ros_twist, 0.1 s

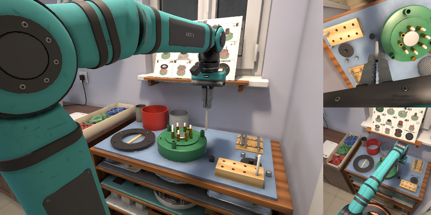R 515 10 249, 0 -1 -100, -14 99 -1, 7. Camera -87 -268 449, 73 61 -31, 63 -78 -3

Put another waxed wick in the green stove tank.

twist: {linear: {x: -0.015, y: 0.188, z: -0.022}, angular: {x: 0.00, y: -0.01, z: 0.22}}
gripper: {position: 0.000}
